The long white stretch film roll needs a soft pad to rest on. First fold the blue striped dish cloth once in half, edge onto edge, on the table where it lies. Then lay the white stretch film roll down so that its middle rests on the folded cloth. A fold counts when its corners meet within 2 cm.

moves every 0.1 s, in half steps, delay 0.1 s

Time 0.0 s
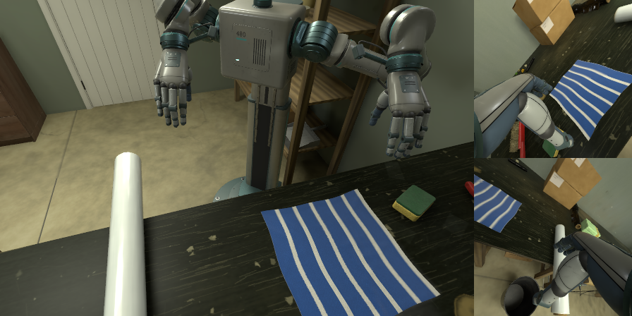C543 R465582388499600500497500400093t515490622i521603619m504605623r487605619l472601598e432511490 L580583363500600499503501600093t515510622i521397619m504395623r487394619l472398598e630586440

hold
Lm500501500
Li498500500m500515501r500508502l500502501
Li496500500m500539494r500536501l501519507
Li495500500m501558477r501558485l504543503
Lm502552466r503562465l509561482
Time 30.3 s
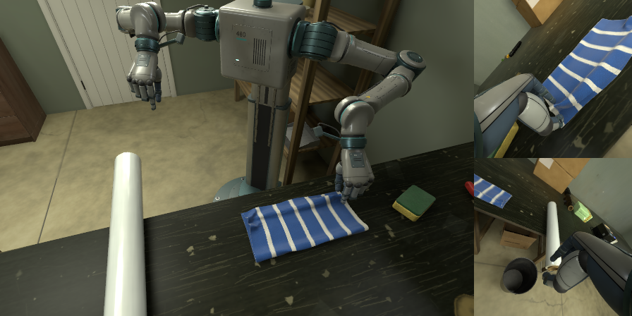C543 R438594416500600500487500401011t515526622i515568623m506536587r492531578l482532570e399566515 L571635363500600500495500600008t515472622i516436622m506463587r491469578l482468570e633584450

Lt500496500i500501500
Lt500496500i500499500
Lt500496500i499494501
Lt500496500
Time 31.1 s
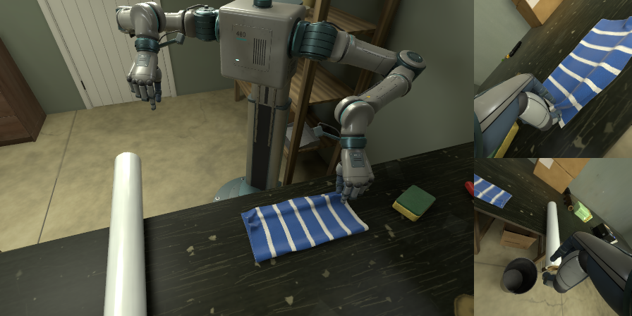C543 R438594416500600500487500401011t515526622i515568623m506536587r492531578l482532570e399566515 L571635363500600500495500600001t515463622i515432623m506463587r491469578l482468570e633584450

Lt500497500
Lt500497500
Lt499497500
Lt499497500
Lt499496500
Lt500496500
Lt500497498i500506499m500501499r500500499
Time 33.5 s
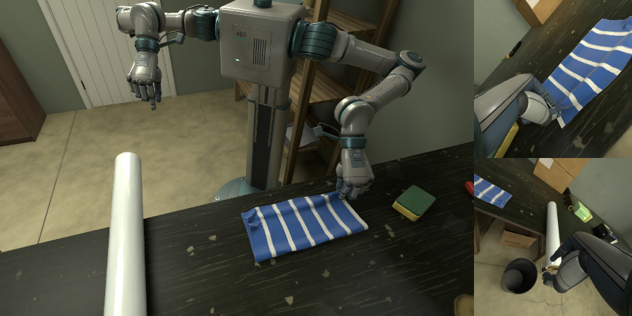C543 R438594416500600500487500401011t515526622i515568623m506536587r492531578l482532570e399566515 L571635363500600500495500600000t516461623i517445621m506463587r492469579l482468570e633584450

Lt499497499i500504499
Li500504499
Lt499497499i500504499
Li501504499
Li500501500
Lt500489496i501507498m500501499r500500498l501500499
Lt501482492i502514495m500502496r500501496l501500497
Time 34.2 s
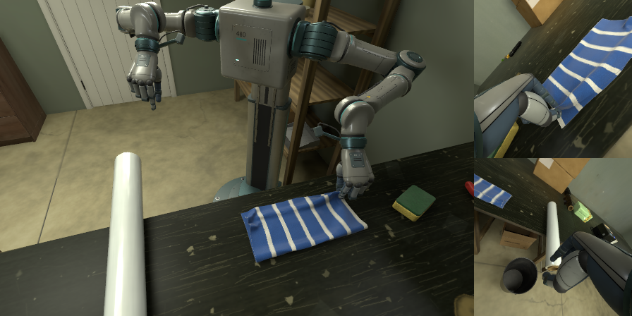C543 R438594416500600500487500401011t515526622i515568623m506536587r492531578l482532570e399566515 L571635363500600500495500600000t516461623i517446620m506464587r492469578l482468570e633584450

Lt502477489i504519492l502501496
Lm501502496r500501496l502501496
Lm501502496r500501496l502501496
Lm501502496r500501496l501501496
Lm500502496r500501496l501501496
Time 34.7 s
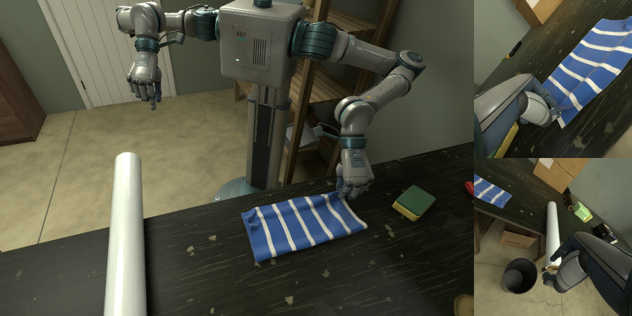C543 R438594416500600500487500401011t515526622i515568623m506536587r492531578l482532570e399566515 L571635363500600500495500600000t516460623i517447620m507465584r492470574l484470565e633584450

Lm500502496r500501496l501500496
Lm500502496r500501496
Lm500501496r500501496l500500498
Lm500501496r500501496l500500498
L500498500504500501500m500501496r500501496
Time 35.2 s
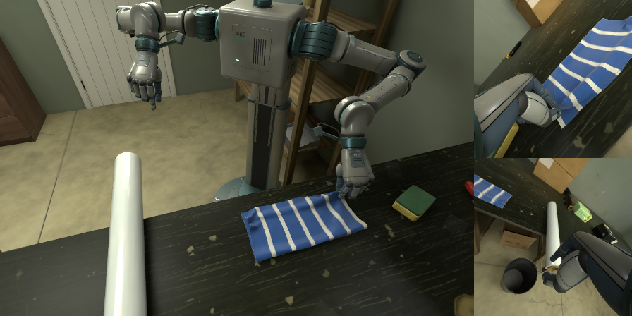C543 R438594416500600500487500401011t515526622i515568623m506536587r492531578l482532570e399566515 L571635363500600500495500600000t516460623i517447620m506465580r492472568l484470559e633584450

L500492500513500501500m500501496r500500496l500499499
L502490499521500501500m500501496l500499499
L501490502529500501500m501501496
L501494504533500502500m501501496r500499498
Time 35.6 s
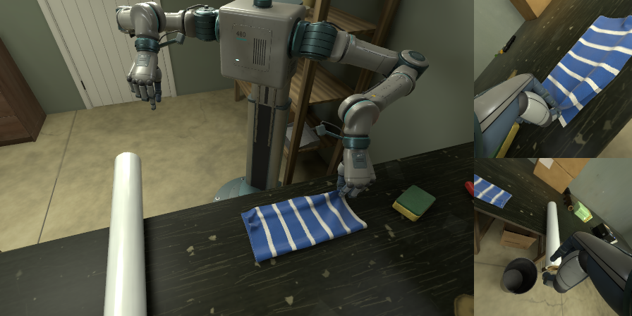C543 R438594416500600500487500401011t515526622i515568623m506536587r492531578l482532570e399566515 L571634364499599515496485599000t516460623i517447620m506466576r492472565l483469557e632581445

L500498506535500501500m500501496r500499498
L500500508535500501500m500501496
L500500508533500500500m500501496
L500500506525500502500
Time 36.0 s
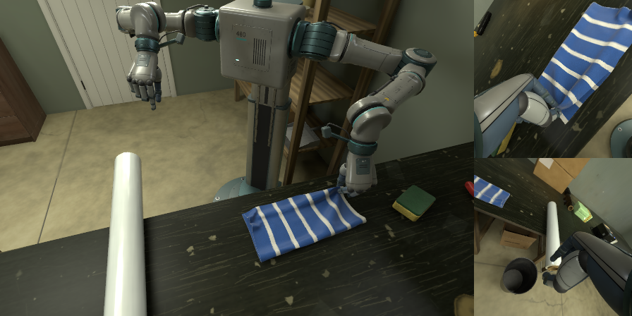C543 R438595416500600500487500401011t515526622i515568623m506536587r492531578l482532570e399566515 L571633367499592539496461592000t516460623i517447620m507467572r492471564l483469556e630576436

L499500504517500502500
L501500502508500500500
hold
hold
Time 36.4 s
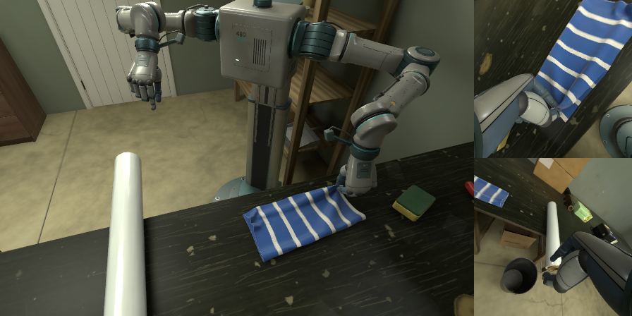C543 R438594416500600500487500401011t515526622i515568623m506536587r492531578l482532570e399566515 L571633368498588547496453588000t516460623i517447620m507467571r492471564l483469556e629575433

hold
L500508500511500501500
L500514500519500501500
L498516501519500501500
L499514502515500500500
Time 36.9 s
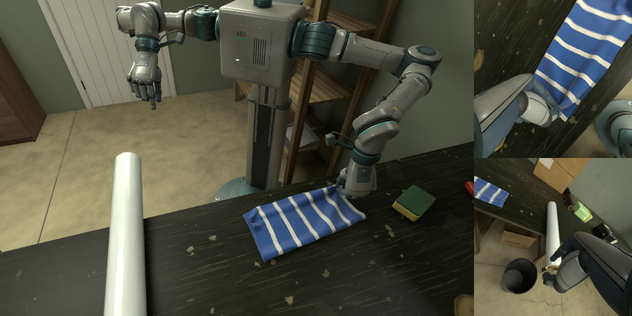C543 R438595416500600500487500401011t515526622i515568623m506536587r492531578l482532570e399566515 L570635368497583556496444583000t516460623i517447620m507467571r492471564l483469556e627573429

L501512502508500500500
L501510502
L502506499489500499500
L501504498477500498500
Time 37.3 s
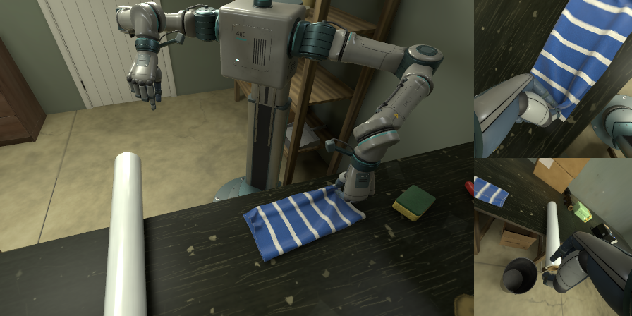C543 R438595416500600500487500401011t515526622i515568623m506536587r492531578l482532570e399566515 L571637368498583556496444583000t516460623i517447620m507467571r492471564l483469556e627572429

L501502498471500499500
L501500498469500500500
L500500500469500500500
L501500502473500499500
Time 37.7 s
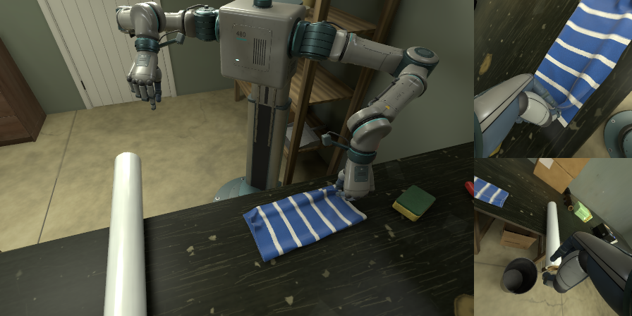C543 R438594416500600500487500401011t515526622i515568623m506536587r492531578l482532570e399566515 L571638367498593536496464593000t516460623i517447620m507467571r492471564l483469556e631577437

L501500502483500498500
hold
hold
L499498498515492500500
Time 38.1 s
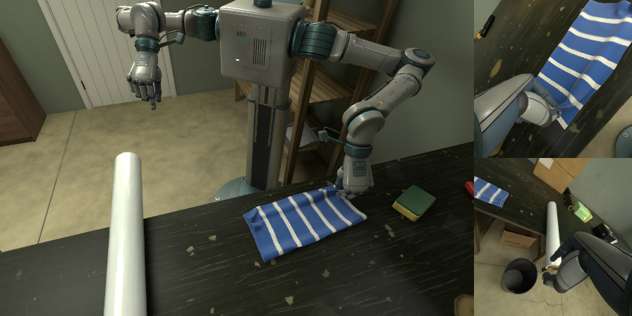C543 R438595416500600500487500401011t515526622i515568623m506536587r492531578l482532570e399566515 L571638367499596529496471596000t516460623i517447620m507467571r492471564l483469556e632579440

L501496498528484503500
L500496500528478503500
L499498504523474502500
L500500506515470502500
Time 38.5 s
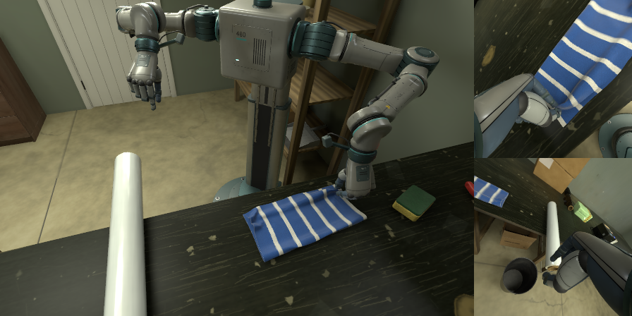C543 R438595416500600500487500401011t515526622i515568623m506536587r492531578l482532570e399566515 L571637368491588546482453587000t516460623i517447620m507467571r492471564l483469556e629575433

L500500508507468502500
L499502511502468501500
L499502511500470500500
L498502507490476494500
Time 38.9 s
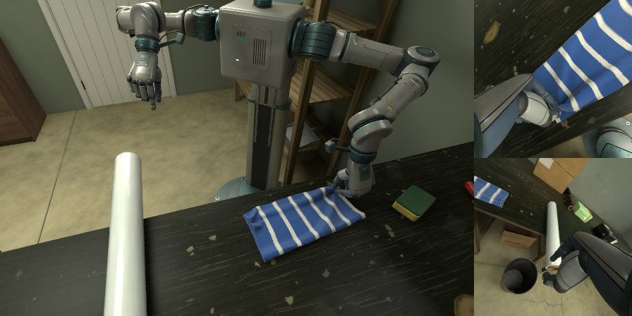C543 R438594416500600500487500401011t515526622i515568623m506536587r492531578l482532570e399566515 L570637370479587545463450579000t515460623i517447620m507467571r492471564l483469556e630575434

L498502507480484489500
L499502504476490486500
L499500502478494487500
L498500501486498493500
